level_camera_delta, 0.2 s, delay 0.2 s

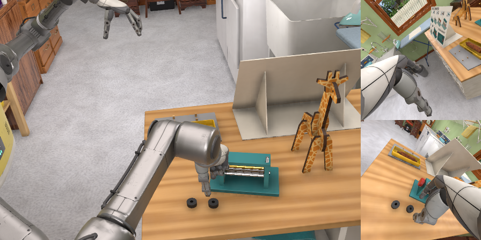R 20 665 714, 0 100 -1, 34 1 94, 29, tips 13 18 134, 17 79 135, 7 47 80, -11 44 71. L -256 492 1343, 0 100 0, -98 0 -17, 104, tips 9 10 133, 25 -112 135, 6 -113 135, -11 -113 131. Camera 758, -5 55 83, 100 8 0

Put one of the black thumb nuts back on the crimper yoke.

R502538505500500500497t500504500i500499500m500500501r500499500 L500500500500500500500
